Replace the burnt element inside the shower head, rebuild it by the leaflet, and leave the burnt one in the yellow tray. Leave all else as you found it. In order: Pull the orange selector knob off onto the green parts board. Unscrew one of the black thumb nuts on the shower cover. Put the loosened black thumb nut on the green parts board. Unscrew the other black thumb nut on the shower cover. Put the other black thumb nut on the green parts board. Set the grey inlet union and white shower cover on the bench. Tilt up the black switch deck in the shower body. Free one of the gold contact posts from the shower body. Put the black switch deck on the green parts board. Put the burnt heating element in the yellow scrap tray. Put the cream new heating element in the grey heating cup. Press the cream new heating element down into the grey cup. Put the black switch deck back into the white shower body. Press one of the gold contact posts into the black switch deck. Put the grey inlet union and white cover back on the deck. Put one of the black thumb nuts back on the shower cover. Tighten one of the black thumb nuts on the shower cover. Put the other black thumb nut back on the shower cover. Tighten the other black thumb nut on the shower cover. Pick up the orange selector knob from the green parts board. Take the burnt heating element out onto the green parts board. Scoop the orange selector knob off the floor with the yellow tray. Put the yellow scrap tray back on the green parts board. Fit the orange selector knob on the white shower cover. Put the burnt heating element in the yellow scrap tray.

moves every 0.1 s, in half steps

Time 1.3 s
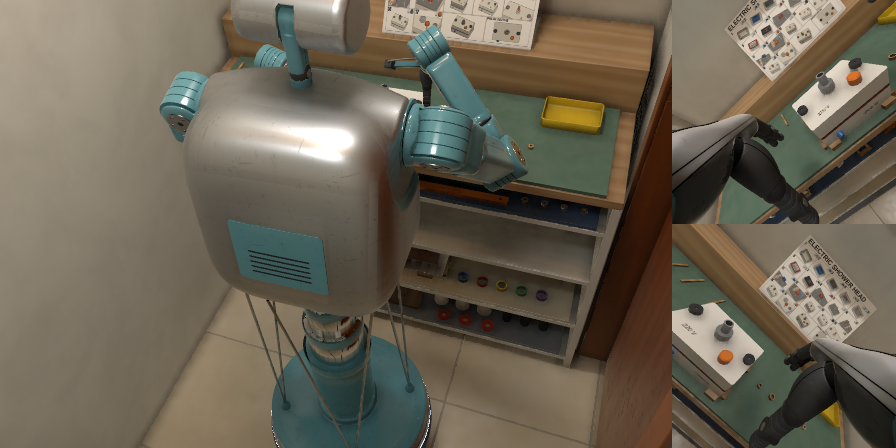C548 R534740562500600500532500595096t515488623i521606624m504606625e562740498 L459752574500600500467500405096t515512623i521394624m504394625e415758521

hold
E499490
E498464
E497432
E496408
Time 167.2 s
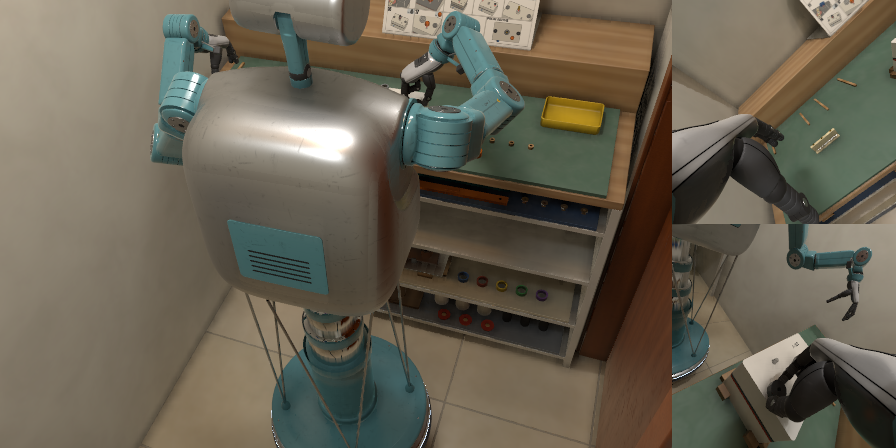C548 R526764585500600500400500506011t516528624i515565626m506545562e561718518 L401750616500600500467500405096t515512623i521394624m504394625e380742536

hold
R500498500
hold
hold
R501496502
hold
R500500500
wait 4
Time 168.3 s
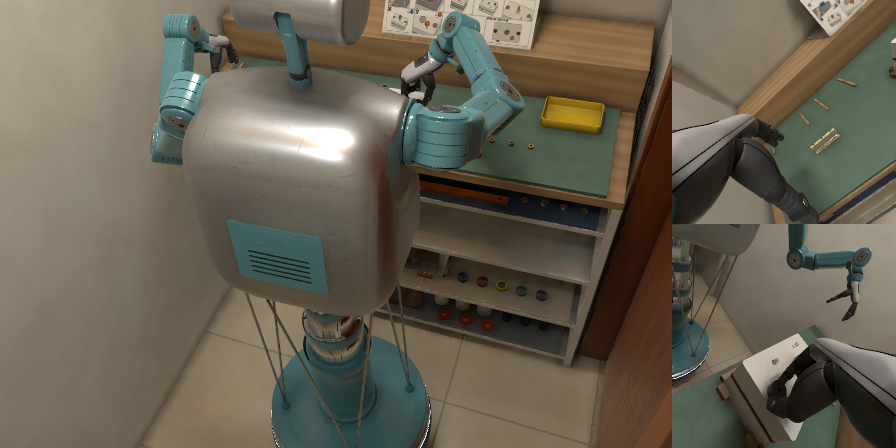C548 R526764585500600500400500506012t515528624i515565626m506545562e561718518 L401750616500600500467500405096t515512623i521394624m504394625e380742536

hold
hold
hold
hold
hold
Rt502512498
R501500502
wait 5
Rt500509498i501491498
Rt500502499i500497499
Rt500499500i500501500
Rt500498500i500501500
Rt500498500i500502500
Rt500498500i500502500
Rt500496500i500505500m500499502
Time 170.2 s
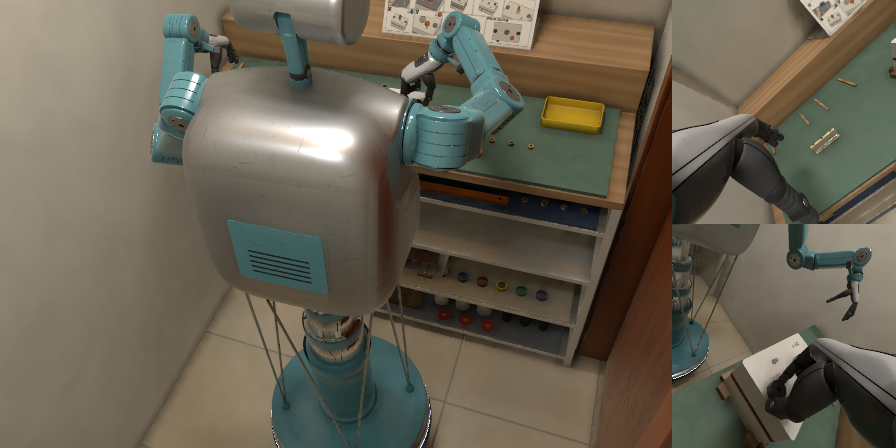C548 R526764585500600500400500506016t516525625i515568626m506545562e561718518 L401750616500600500467500405096t515512623i521394624m504394625e380742536

Rt500497500i500503500m500499506
Rt500498500m500500507
Rm500501507
Rt500501500m500500503
Rm500500502
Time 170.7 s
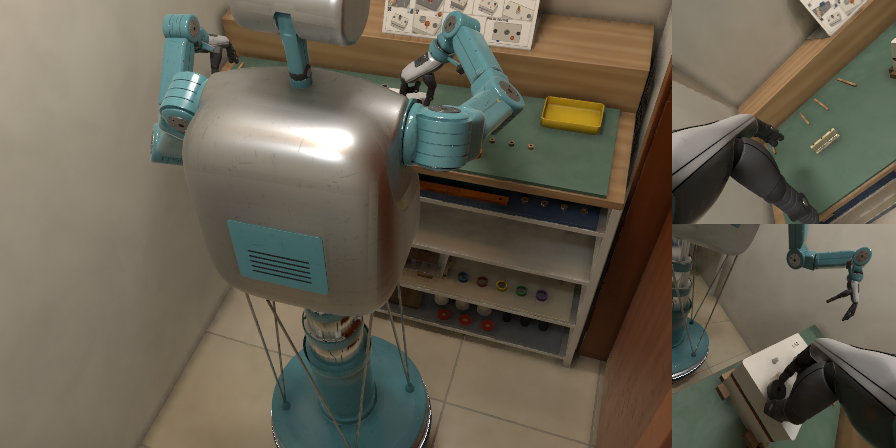C548 R526764585500600500400500506019t516523625i515571626m507544571e561718518 L401750616500600500467500405096t515512623i521394624m504394625e380742536

Rm500500502
hold
Rm500500502
Rm500500502
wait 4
R500500500500504500500
R500500500500522500500
R500500500500540500500
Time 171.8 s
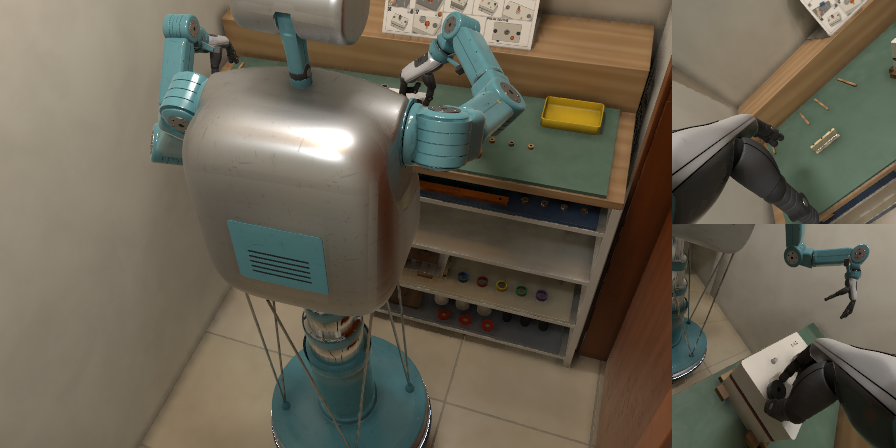C548 R526764585500600500401500512019t516523625i515571626m507544574e562719517 L401750616500600500467500405096t515512623i521394624m504394625e380742536

R501500497500550500500
R501500497500554500500
R500500500500558500500
R500500500501562502500
R499500498503564501500
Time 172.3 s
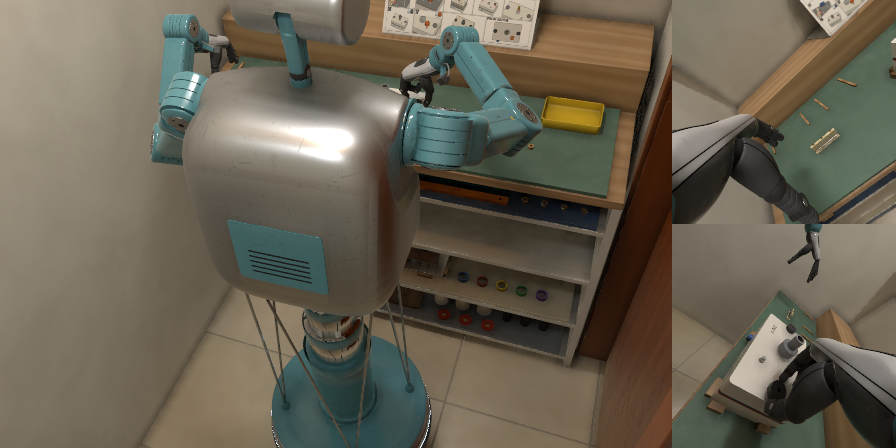C548 R526764585501600500418501558019t516523625i515571626m507544574e569726507 L401750616500600500467500405096t515512623i521394624m504394625e380742536

R499500498502564499500
R500500500500564500500
R498500501501556502500
R500502500501532502500
R500500500
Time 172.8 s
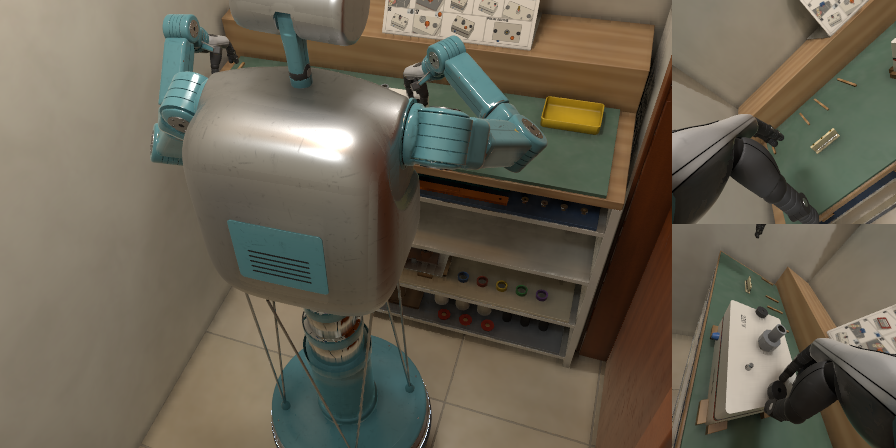C548 R526764585500600501455500589019t516523625i515571626m507544574e571730501 L401750615500600500467500405096t515512623i521394624m504394625e380742536

R500500500500502500500
hold
hold
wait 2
Rt500505500i500495500
Rt500507500i500493500
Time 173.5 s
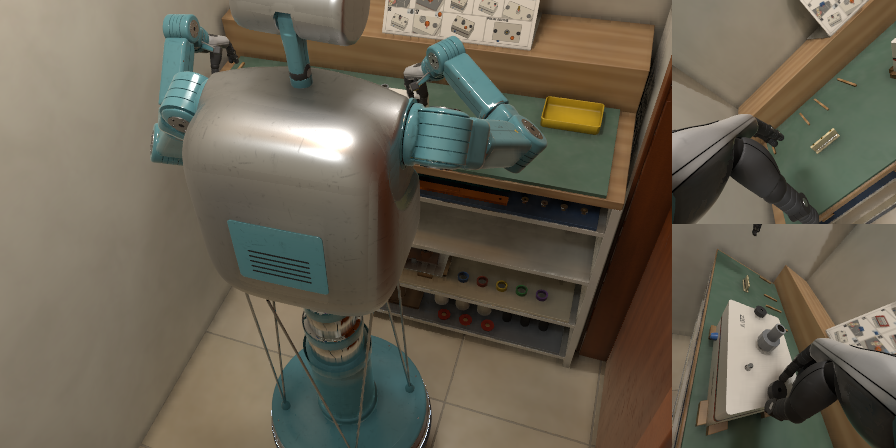C548 R526764585500600501455500590016t516525625i515569626m507544574e570730501 L401750616500600500467500405096t515512623i521394624m504394625e380742536

hold
Rt499501499i500493499
Rt500505498i501495498
Rt500509497i501491497m500500498
Rt501513497i502489497m500500497
hold
Rm500500497
Rm500500497
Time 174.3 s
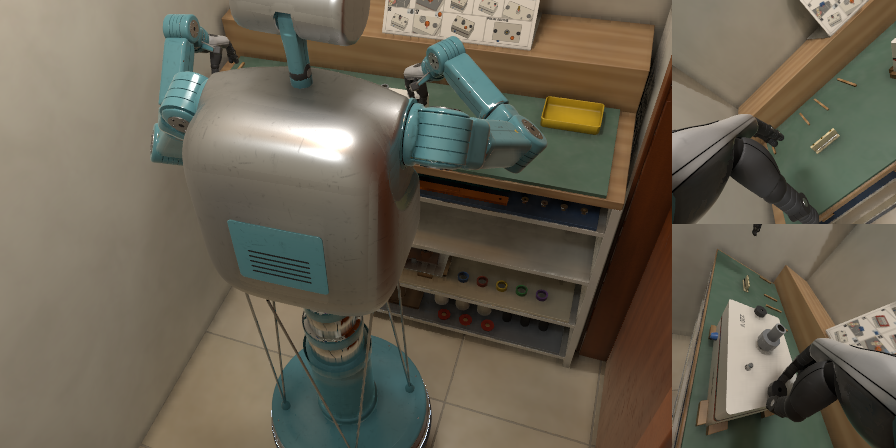C548 R526764585500600501455500590011t516528624i515565626m507544571e570730501 L401749615500600500467500405096t515512623i521394624m504394625e380742536

Rm500500497
hold
Rm500500497
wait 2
Rm500500497
hold
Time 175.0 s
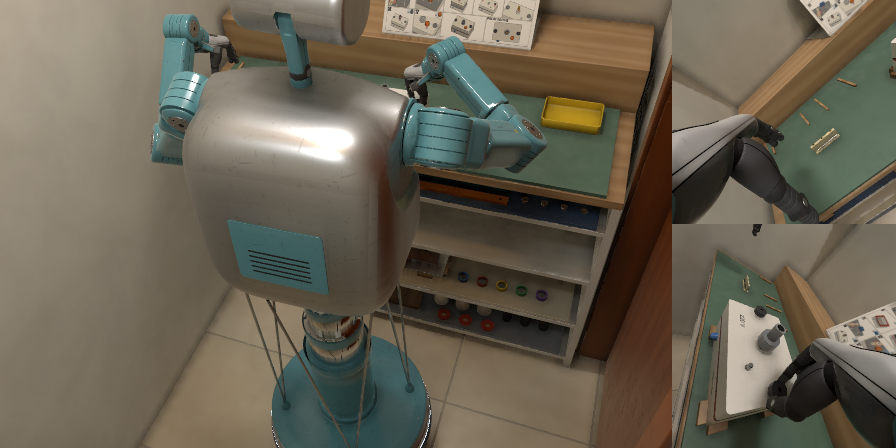C548 R526764585500600501455500590011t516528624i515565626m507544565e570730501 L401749616500600500467500405096t515512623i521394624m504394625e380742536

hold
hold
hold
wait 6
R500500500500492500500
R500500500500472500500
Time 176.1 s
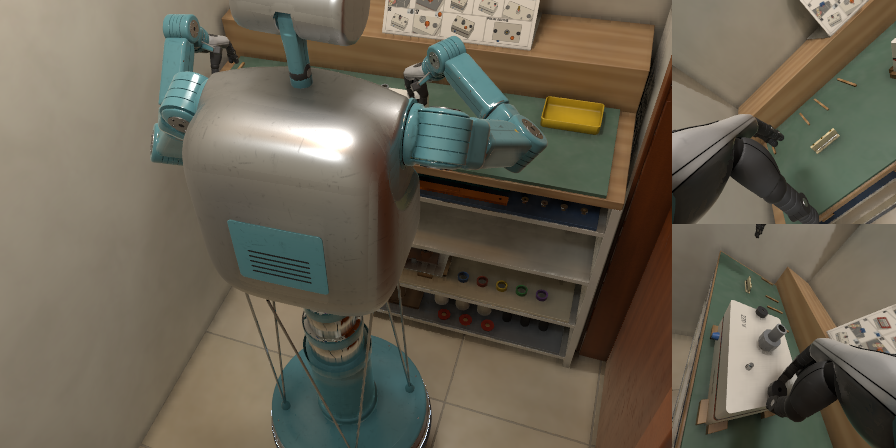C548 R526764585500600501452500587011t516528624i515565626m507544563e571730501 L401749615500600500467500405096t515512623i521394624m504394625e380742536

R500500500499456498500
R500500500497446499500
R500500500498442501500
R500500500500438500500
R500500500500436500500
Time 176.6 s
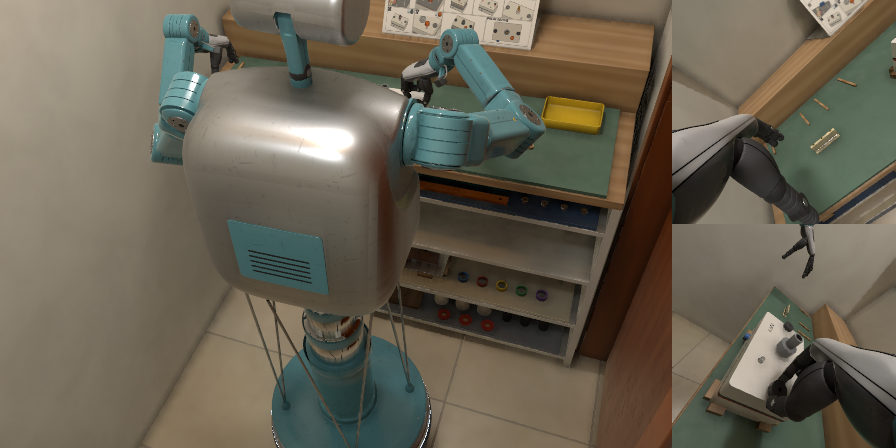C548 R526764585501600500415500553011t516528624i515565626m507544563e570725506 L401749615500600500467500405096t515512623i521394624m504394625e380742536

R500500500500438500500
R500498500500442500500
R500498500500446500500
R500500500500452500500
R500500500500468500500
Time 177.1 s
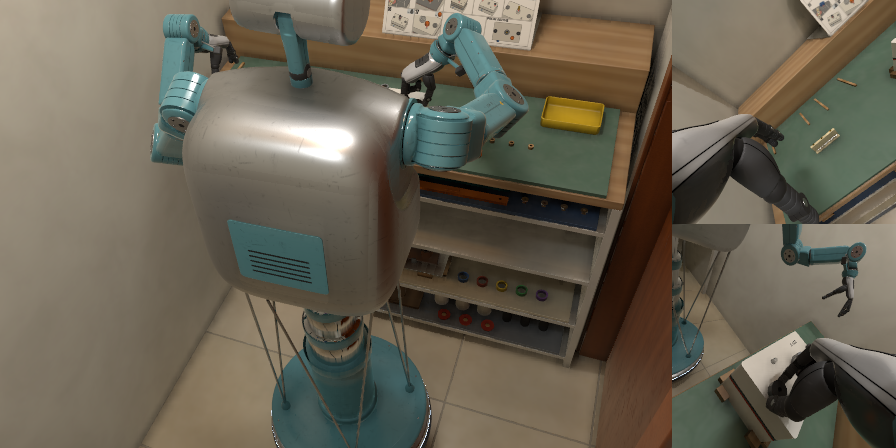C548 R526764585500600500400500508011t516528624i515565626m507544563e563719516 L401750616500600500467500405096t515512623i521394624m504394625e380742536

hold
hold
hold
R500500500500500500500
R500498500
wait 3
R499496498
hold
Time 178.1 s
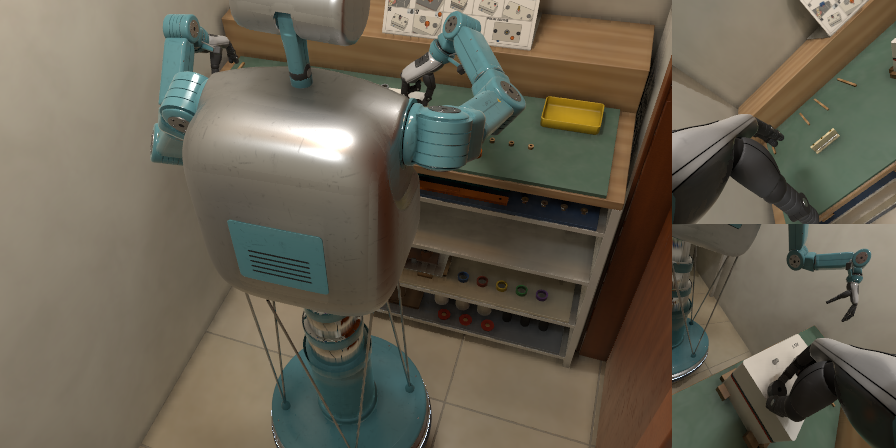C548 R526764585500600500400500506011t516528624i515565626m507544563e562718517 L401750616500600500467500405096t515512623i521394624m504394625e380742536

R500500500t499511497m500501499
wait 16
R500500500t500507498i501493498
Rt500501500i500499500
Rt500499500i500501500
Rt500498500i500502500
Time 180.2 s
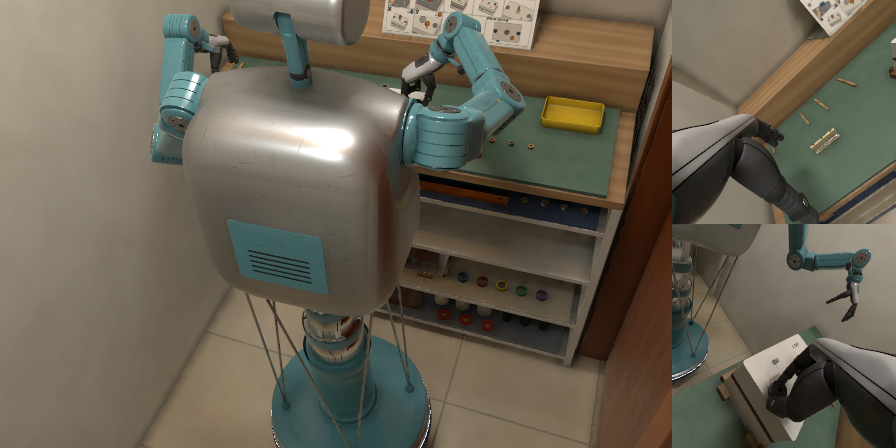C548 R526764585500600500400500506014t515527625i515567626m507545562e562718517 L401749615500600500467500405096t515512623i521394624m504394625e380742536

Rt500498500i500502500
Rt500498500i500502500
Rt500497500i500503500
Rm500499505
Rm500499506
hold
Rm499500506
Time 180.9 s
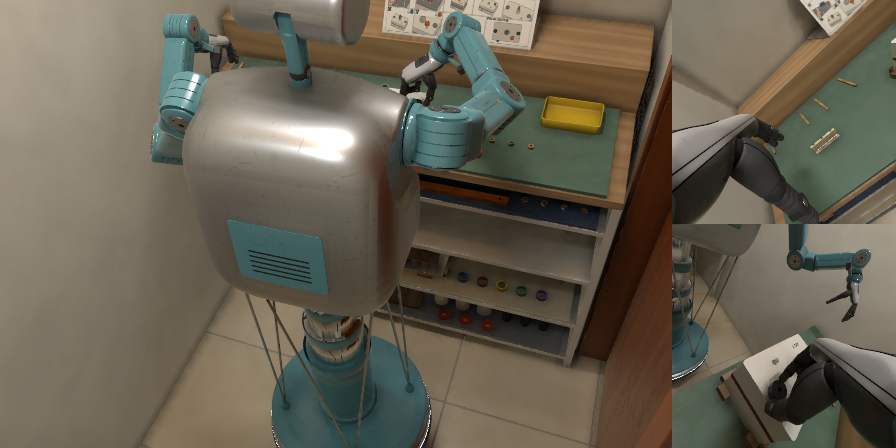C548 R526764585500600500400500506019t515523625i515571626m507544568e562718517 L401750616500600500467500405096t515512623i521394624m504394625e380742536

Rm499500506
hold
Rm500500502
Rm500500501
hold
hold
Rm500500501
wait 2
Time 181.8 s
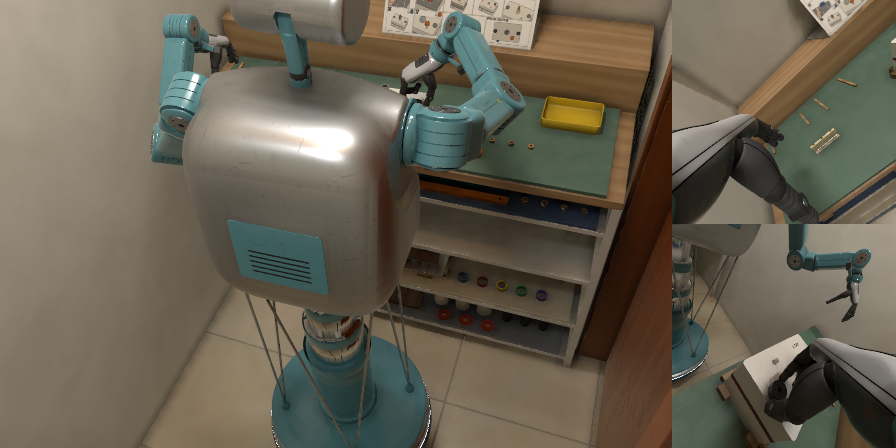C548 R526764585500600500400500506019t515523625i515571626m506544574e562718517 L401750616500600500467500405096t515512623i521394624m504394625e380742536

R500500500500508500500
R500500500500526500500
R500500500500542500500
R500500500500550500500
R500500500500554500500
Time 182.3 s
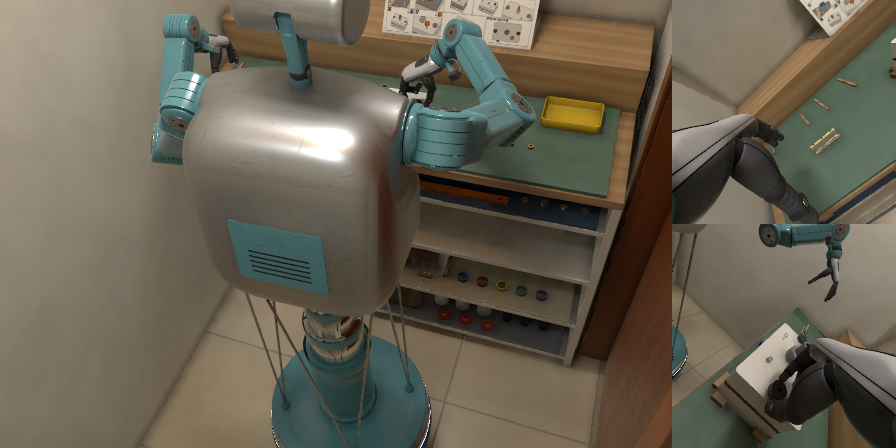C548 R526764585500600500406500535019t515523625i515571626m506544574e566722512 L401749615500600500467500405096t515512623i521394624m504394625e380742536

R500500500500560500500
R500500500503564501500
R499500498503564501500
R499500498501564502500
R498500501500562500500
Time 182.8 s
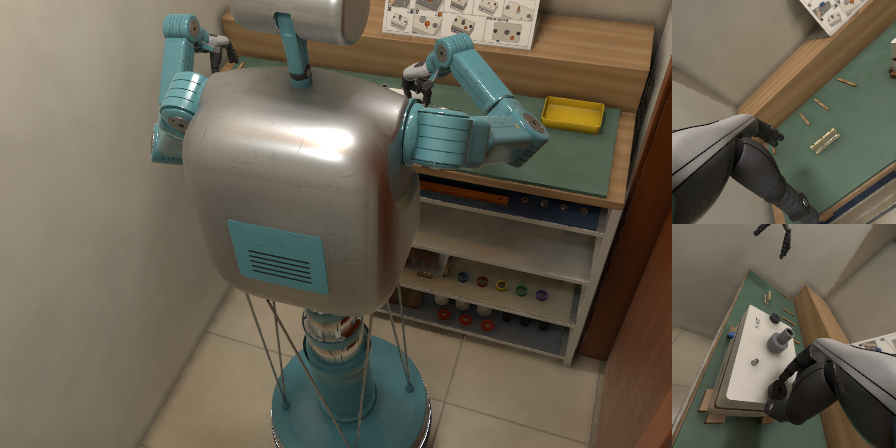C548 R526764585500600501440499580019t515523625i515571626m506544574e571728503 L401749615500600500467500405096t515512623i521394624m504394625e380742536

R500500500500562500500
R500502500500562500500
R500500500500562500500
R498500501500562500500
R498500501500562500500
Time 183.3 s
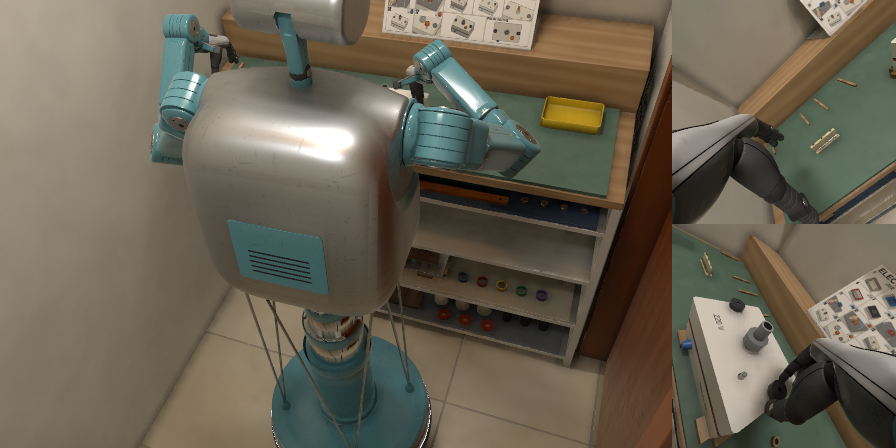C548 R526764585501600500491500600019t515523625i515571626m506544574e568733501 L401750615500600500467500405096t515512623i521394624m504394625e380742536

R500500500502564499500
R500500500502564499500
R498500501500564500500
R498500501500564500500
R498500501500558500500
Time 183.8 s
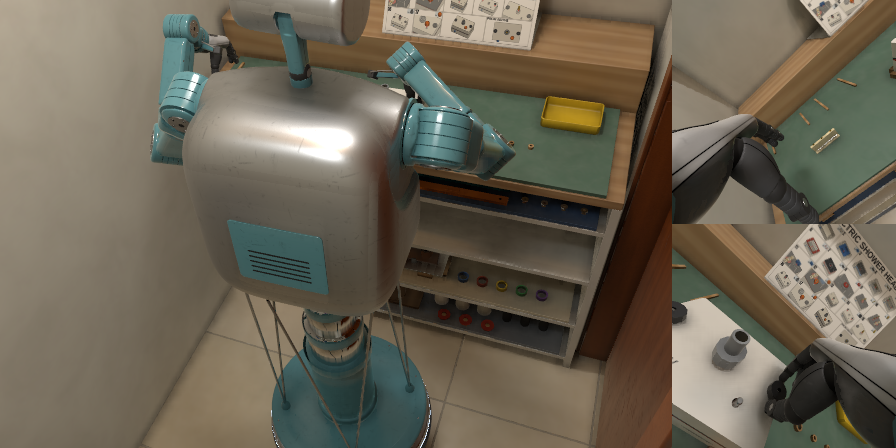C548 R526764585500600501546499589019t515523625i515571626m506544574e556738505 L401750616500600500467500405096t515512623i521394624m504394625e380742536

R499502498499534498500
R500502500499512498500
hold
hold
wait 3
Rt500504500i500494500
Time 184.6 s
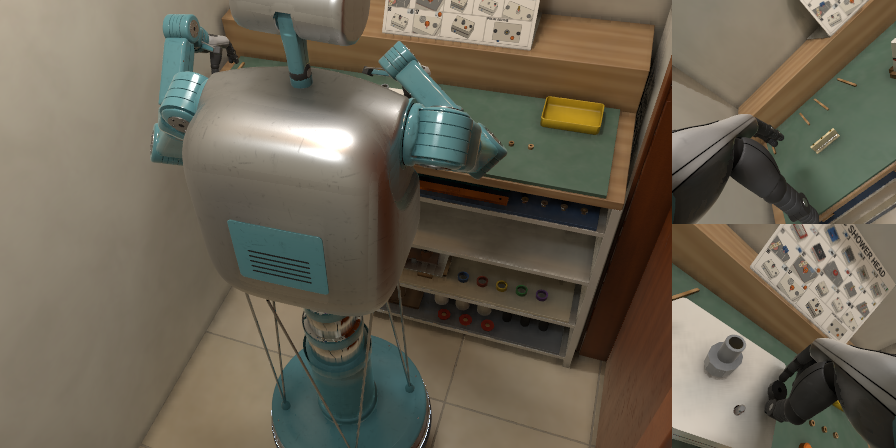C548 R526764585501600501555499584019t515523625i515571626m506544574e552738506 L401749615500600500467500405096t515512623i521394624m504394625e380742536

Rt500506500i500493500
Ri500493500
Rt500505500i500493500
Rt500503499i500495499
Rt500507498i501491497m500500498
Rt501511497i502488496m500500497
hold
